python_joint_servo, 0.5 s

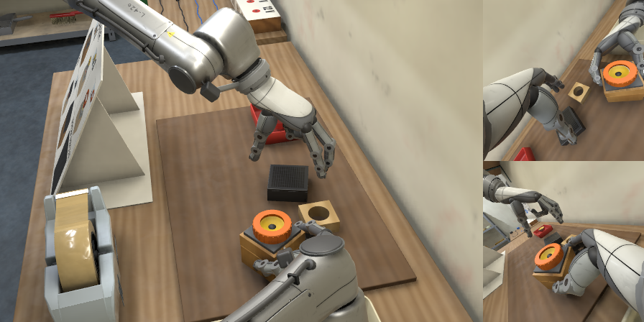R joints 26 3 -28 57 85 -43 -12, 574 108 48, -36 79 -50, 91 41 0, 66, tips 12 10 134, 25 92 135, 7 92 136, -11 93 131. L joints 40 50 -71 91 44 -32 24, 645 232 108, -1 1 -100, -79 61 2, 103, tips 9 9 134, 26 -111 135, 7 -111 135, -11 -44 71. Torso joints 941. Base. Camera 341 -430 668, 25 75 -61, 93 -35 -5
right.servo_j([0.461, 0.046, -0.489, 0.986, 1.475, -0.754, -0.216])
right.gripper.move(0.066)
right.move_thumb(0.012, 0.010, 0.134)
right.move_index(0.025, 0.092, 0.135)
right.move_middle(0.007, 0.092, 0.136)
right.move_ring(-0.011, 0.093, 0.131)
left.servo_j([0.701, 0.877, -1.244, 1.587, 0.776, -0.550, 0.425])
left.gripper.move(0.103)
left.move_thumb(0.009, 0.009, 0.134)
left.move_index(0.026, -0.111, 0.135)
left.move_middle(0.007, -0.111, 0.135)
left.move_ring(-0.011, -0.044, 0.071)
torso.move(0.941)
base.move(0.000, 0.000, 0.000)

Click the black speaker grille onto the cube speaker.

right.servo_j([0.460, 0.045, -0.489, 0.984, 1.475, -0.754, -0.219])
right.gripper.move(0.051)
right.move_thumb(0.014, 0.053, 0.124)
right.move_index(0.024, 0.066, 0.131)
right.move_middle(0.006, 0.078, 0.133)
right.move_ring(-0.010, 0.086, 0.131)
left.servo_j([0.613, 0.790, -1.154, 1.402, 0.635, -0.519, 0.537])
left.gripper.move(0.104)
left.move_thumb(0.009, 0.008, 0.133)
left.move_ring(-0.011, -0.044, 0.072)
base.move(0.000, 0.000, 0.001)
